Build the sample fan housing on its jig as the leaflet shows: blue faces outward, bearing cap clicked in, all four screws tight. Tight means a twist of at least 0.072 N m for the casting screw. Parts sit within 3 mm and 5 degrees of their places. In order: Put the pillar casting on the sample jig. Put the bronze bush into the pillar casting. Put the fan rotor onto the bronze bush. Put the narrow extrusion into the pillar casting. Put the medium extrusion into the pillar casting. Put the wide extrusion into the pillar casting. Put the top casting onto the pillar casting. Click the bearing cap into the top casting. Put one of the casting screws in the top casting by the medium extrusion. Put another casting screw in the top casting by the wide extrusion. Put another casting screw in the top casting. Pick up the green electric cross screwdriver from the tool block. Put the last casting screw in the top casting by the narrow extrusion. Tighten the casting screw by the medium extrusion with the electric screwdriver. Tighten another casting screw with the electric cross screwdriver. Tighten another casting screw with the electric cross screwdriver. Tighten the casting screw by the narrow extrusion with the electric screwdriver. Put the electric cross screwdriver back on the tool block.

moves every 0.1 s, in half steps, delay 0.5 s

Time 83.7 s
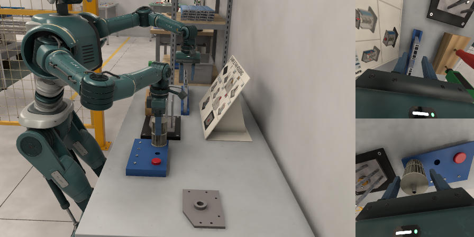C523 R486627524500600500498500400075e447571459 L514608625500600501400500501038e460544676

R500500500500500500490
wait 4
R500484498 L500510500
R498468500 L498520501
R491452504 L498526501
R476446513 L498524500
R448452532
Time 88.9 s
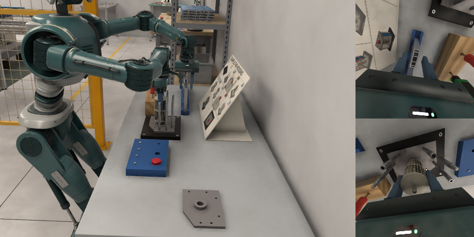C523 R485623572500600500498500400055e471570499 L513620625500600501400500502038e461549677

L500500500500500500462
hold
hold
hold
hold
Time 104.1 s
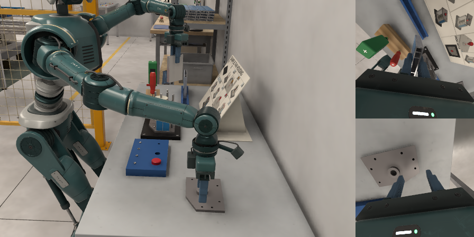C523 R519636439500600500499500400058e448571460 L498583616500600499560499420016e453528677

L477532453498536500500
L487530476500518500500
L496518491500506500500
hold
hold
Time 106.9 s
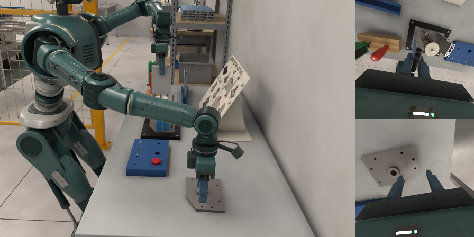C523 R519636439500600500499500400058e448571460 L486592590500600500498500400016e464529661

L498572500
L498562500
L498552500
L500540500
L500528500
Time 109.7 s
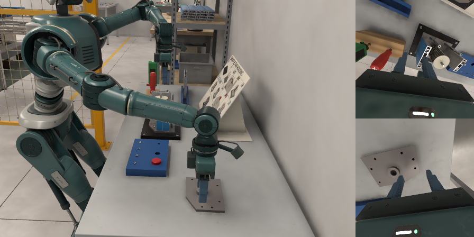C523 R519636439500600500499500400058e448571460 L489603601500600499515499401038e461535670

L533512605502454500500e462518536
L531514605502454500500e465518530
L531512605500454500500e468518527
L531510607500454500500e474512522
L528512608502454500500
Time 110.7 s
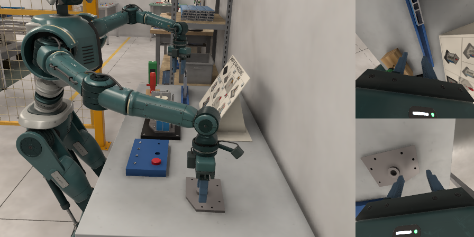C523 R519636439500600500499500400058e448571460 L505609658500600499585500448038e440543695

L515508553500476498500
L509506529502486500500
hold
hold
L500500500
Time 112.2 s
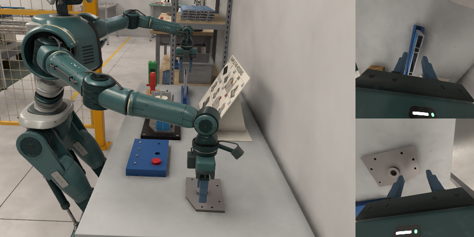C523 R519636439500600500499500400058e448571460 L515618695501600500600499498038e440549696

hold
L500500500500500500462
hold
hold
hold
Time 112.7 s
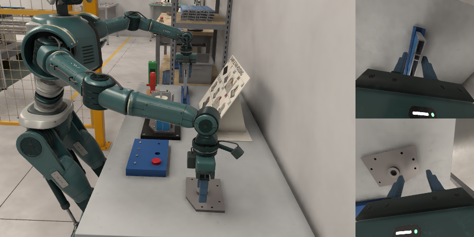C523 R519636439500600500499500400058e448571460 L515624695501600500600499498038e441551695

hold
hold
hold
hold
R502500515 L498486500
R506500533500502500500 L499468498
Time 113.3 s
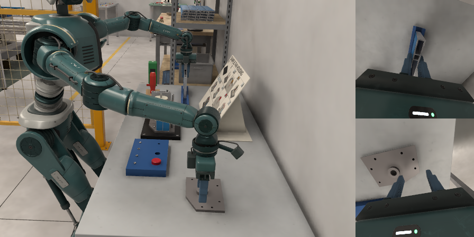C523 R519636439500600500499500400058e448571460 L515624695501600500600499498016e441551695

R507502553 L501448488498506500500
R508502566500504500500 L503440474498518500500
R509502562 L506444446500538500500
R508500543500502500500 L511452416500556500500
R505500522 L514458398500568500500
L511462393500574500500e527476474
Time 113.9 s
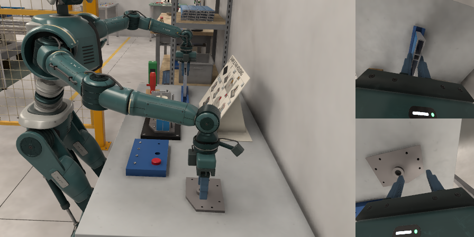C523 R520636443500600500498500400058e448571460 L515620695501600500600499497016e441550696

Re500492500 L505466392500574500500e528476472
L501468391500574500500e530478471
L499468390500576502500
R498502500 L499464390500576502500
L497464390500576500500
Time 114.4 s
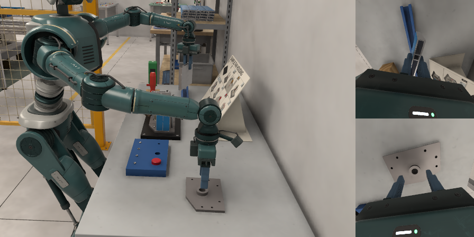C523 R522636455500600500496500400058e448572460 L517608676501600500588499453016e443546693

L493464391500576500500
L488464392500576500500
L486464393500576500500
L484462391498576501500e530476446
L483462388500574502500
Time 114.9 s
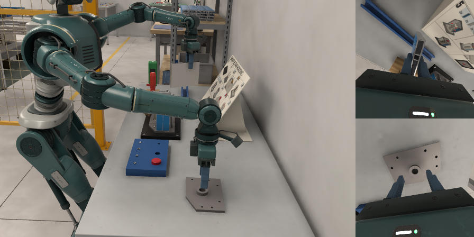C523 R522636455500600500496500400058e448571460 L517598644500600501530501405016e453539683

L478462391500574500500
L473468394500576500500
L470468398500576500500
L468468397500574500500
L465476396500574500500
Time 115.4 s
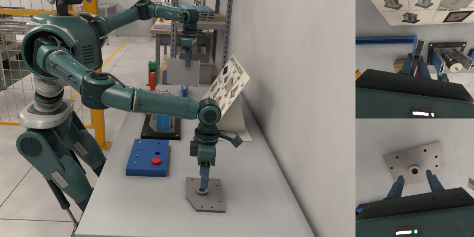C523 R522636455500600500496500400058e448570460 L514589617500600500467500406016e460535672

L460488397500576502500
L462508406500570502500e515502434
L467524419500560500500
L476532447500540500500
L487530472500522500500
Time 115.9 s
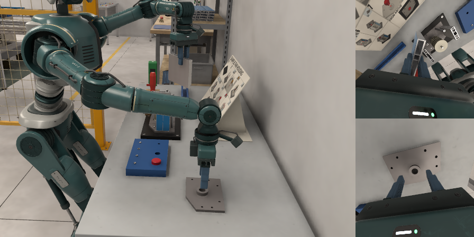C523 R522636455500600500496500400058e448570460 L507581589501600500414501449016e467531655

L496518491500510500500
hold
hold
hold
L500498502
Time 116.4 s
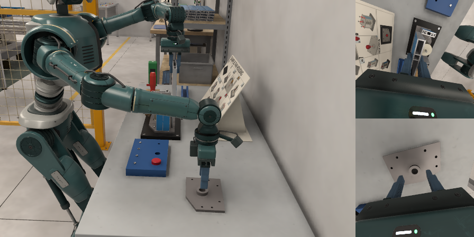C523 R522636455500600500496500400058e448570460 L498586569501600500400501499016e471533639

hold
L499500498502498500500
L498502493
L498506493
L499510496502500500500
L499510498
L499508498
L500510500
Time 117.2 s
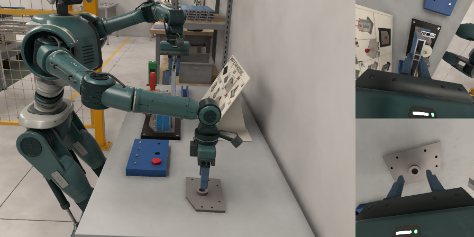C523 R522636455500600500496500400058e448570460 L498588568500600500400500502016e472534638

L500498500
hold
hold
hold
hold
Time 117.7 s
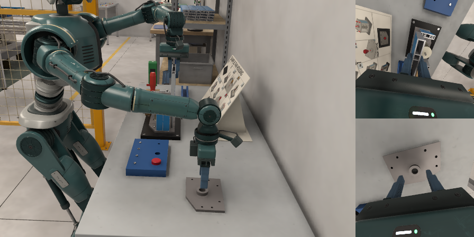C523 R522636455500600500496500400058e448570460 L498589567500600501400500501016e472535637

hold
L500488500
L500478500
hold
L498492500
hold
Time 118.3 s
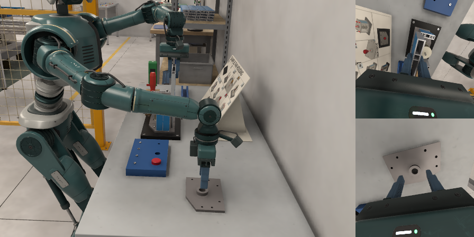C523 R522636455500600500496500400058e448570460 L498589567500600501400500501016e472535637

hold
hold
L502502500
L502504499498500501500
L500506498
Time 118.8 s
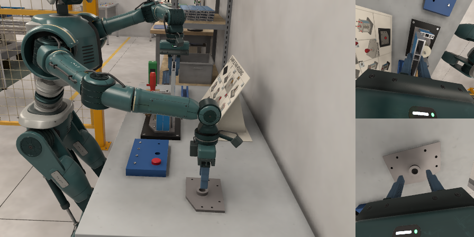C523 R522636455500600500496500400058e448570460 L498587567500600501400500501016e472533637

L500506500498500500500
L500508500
L500508500
L498508500
L498508500
hold
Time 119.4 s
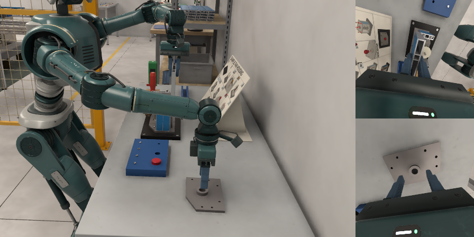C523 R522636455500600500496500400058e448570460 L498588566499600500400499501016e472534637

hold
hold
L498512500
L498532500
L500554502
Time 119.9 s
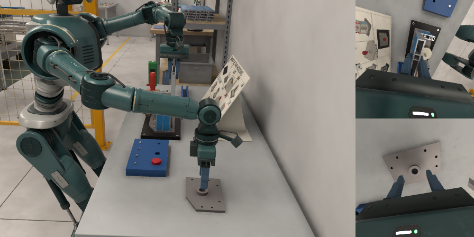C523 R522636455500600500496500400058e448570460 L498591566500600500400500501016e472536637

L500568502
L500574502
L498572501
L498560500
L498550500
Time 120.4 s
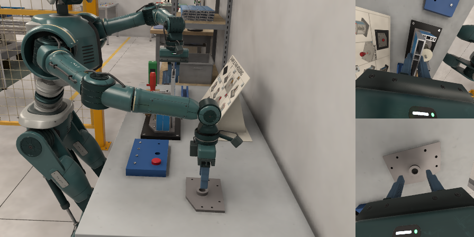C523 R522636455500600500496500400058e448570460 L498595566500600500400500501016e473537638

L498538500
L498526500
L498512500
hold
hold
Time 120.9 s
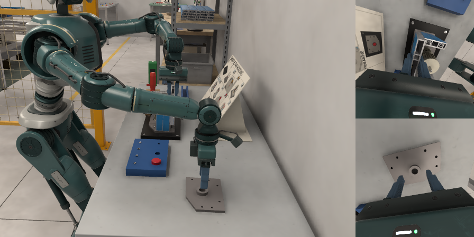C523 R522636455500600500496500400058e448570460 L498614567500600500400500501016e475546638

hold
R500510500
R500522500
R500532502
R500536502
R498532501
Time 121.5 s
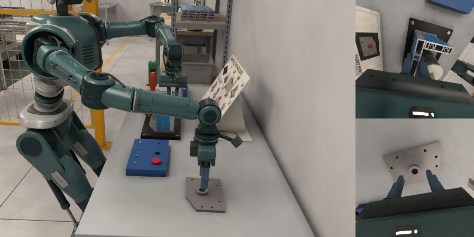C523 R522636455500600500496500400058e448570460 L498619567500600500400500501016e475550637

R500524500
R500512500
R500504500
hold
R500500500500500500460
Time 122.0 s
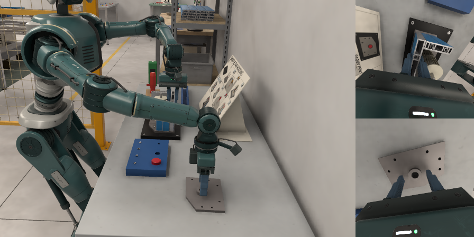C523 R522643455500600500496500400058e448573461 L498619567500600500400500501016e475550637

R500498500500500500460
R500498500500500500460
hold
hold
R500500500500500500460
R500500500500500500460
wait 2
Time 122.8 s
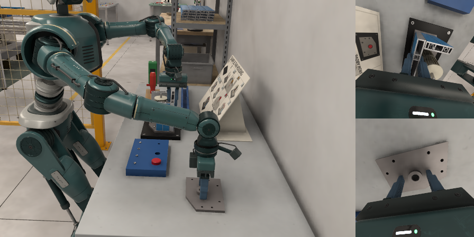C523 R522645455500600500496500400058e449575462 L498619566500600500400500501016e475550637

hold
R500484502 L498500500500500500514
R497468505 L498500500500500500508
R491452529
R484446556 L500496502
R478444579 L500484502
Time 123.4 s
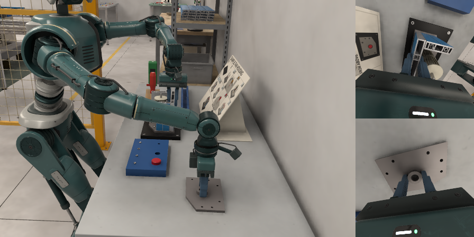C523 R522645455500600500496500400036e449575462 L498619566500600500400500501016e475550637

R471446590 L500466502
R469446597 L499446506500496500500
R470446600 L496432516500490500540
R472446600 L489436543500474500540e485456542
R470446600502498500500 L478448571500456500537
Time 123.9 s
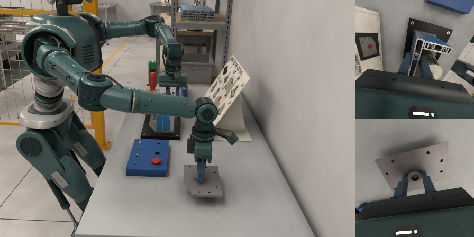C523 R519636463500600500496500400036e446571458 L497618566500600500400500501024e475550637

R470444600 L469456589500444502500
R470444600e524478519 L466460594501440502500
R470446600 L467462597502438500500
R470448600 L467462597502438500500
R470450602 L467464597500438502500
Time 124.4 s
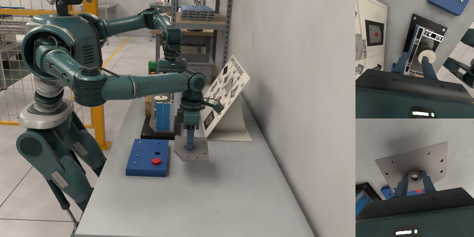C523 R512622488500600500496500400036e444567456 L496604573500600499401500488042e473542642

R470450602500498500500 L467464597500438502500
R470458604 L467464599502438500500
R469466606 L466464601502438500500
R467470607 L466470601501436502500
R467470605 L468480601501436502500e419514568
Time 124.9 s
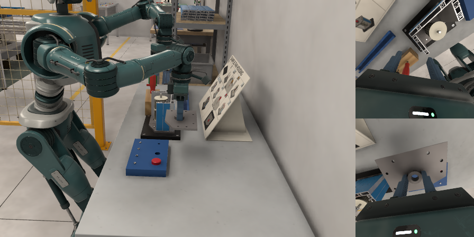C523 R503607518500600500497500400036e452562463 L486592600500600499426500433066e460533671

R467474605e539478572 L471500598502440500500e420524562
R465482607500498500500 L473516588502446500500
R466502603 L479522565501460502500
R471524592 L486518540500476500500
R482534562 L494510517500490500500
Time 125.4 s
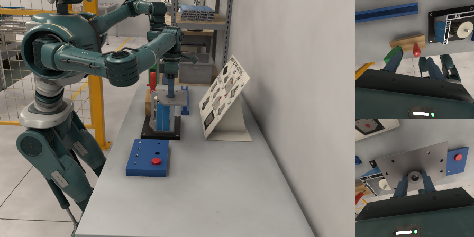C523 R495599543500600500498500400036e462559475 L478584624500600499470500405066e444533689

R492534531 L499504506502496500500
R498522510
hold
hold
R500496500
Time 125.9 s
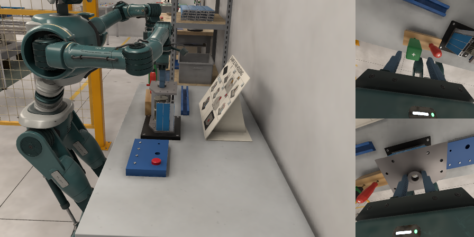C523 R486600569500600499498499400036e471556496 L472588641500600499506499400066e428541701

hold
R501500502
R503502505502500499500
R501506504
R501506502
R502508500
R502508500
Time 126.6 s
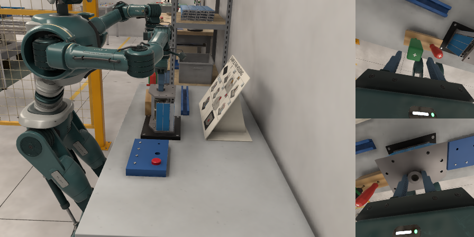C523 R486604572500600500498500400036e472559499 L473588642500600500507500400066e427541701

R500508500
R500508500
R500508500
R502510500 L500500500
R502514500
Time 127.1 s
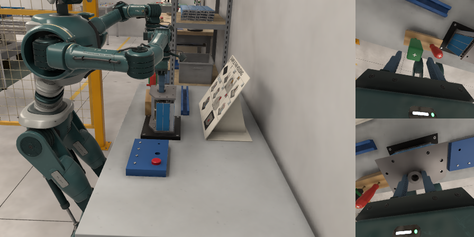C523 R486606572500600501498501400036e472560499 L473588642500600500507500400066e428541701

R502498500500500500500
hold
hold
hold
hold
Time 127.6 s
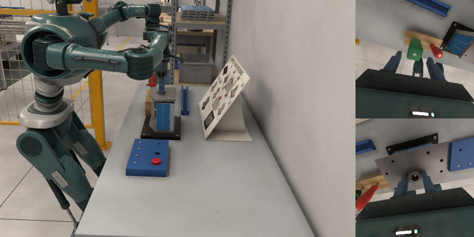C523 R486607572501600500498500400036e472561499 L472588641500600500507500400066e428541701

hold
R500486500
R500476500
R500480500
hold
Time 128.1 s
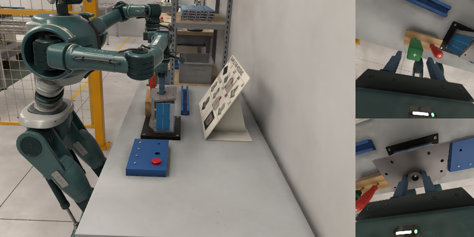C523 R486607573501600500498500400036e472561499 L472588641500600500507500400066e428541701

hold
R498496500500500515500
R496496499501500529500
R498498500502500523500
hold
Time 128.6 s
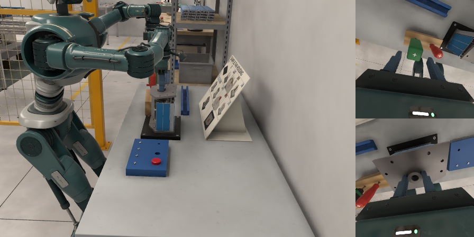C523 R486604572501600500498500400036e472559499 L473588642500600500507500400066e427541701

hold
hold
hold
R500502500498500500500
R500506500
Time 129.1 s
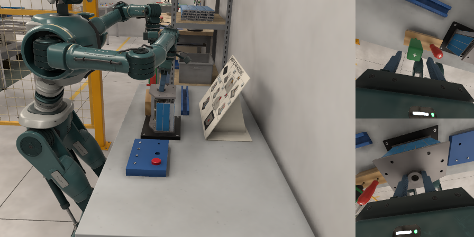C523 R486604572486599501498501400036e472561501 L473588641500600500507500400066e428541701

R500510500498500500500
R500510500
R500510500
R500510500
R500510500
R500508500
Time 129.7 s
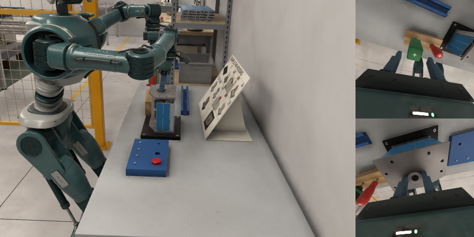C523 R486605572486599500498500400036e472561501 L473588642500600500507500400066e428541701

R500508500
R500508500
R499506498
hold
hold
